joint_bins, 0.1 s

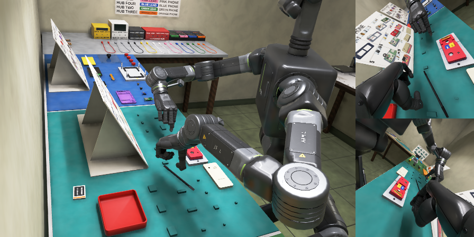R joints 63 28 -68 86 117 -74 -73, 392 3 59, -17 30 -94, -47 81 34, 0, tips 21 44 80, 18 48 125, 6 44 75, -10 40 66, -23 38 60. L joints 43 78 -53 134 65 -52 17, 355 231 63, 0 -1 -100, -76 65 -1, 25, tips 17 -19 107, 16 -74 107, 7 -43 74, -10 -40 66, -21 -39 59. Torso joints 277. Base. Camera 306 993 634, 6 -88 -47, -99 -13 12

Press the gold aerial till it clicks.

120 130 132 130 135 129 122 0 128 128 128 128 128 128 128 128 128 128 128 128 128 128 128 128 128 128 128 128 128 128 65 128 128 128 128 128 128 128 128 128 128 128 128 128 128 128 128 128 128 128
